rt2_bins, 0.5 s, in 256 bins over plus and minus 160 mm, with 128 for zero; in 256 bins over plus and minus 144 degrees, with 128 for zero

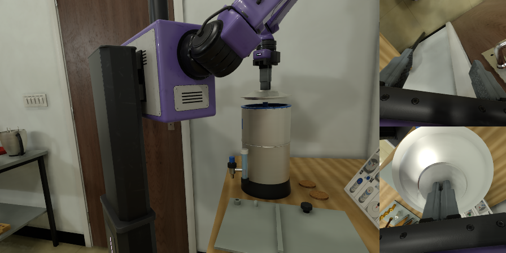R 391 -127 390, 0 0 -100, 98 21 0, 4. L 326 385 312, 0 0 -100, 0 100 0, 94. Base. Camera -271 -642 398, 53 83 -17, 84 -55 -6

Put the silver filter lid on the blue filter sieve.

0 128 128 128 128 128 128 255 128 128 128 128 128 128 0 128 128 128
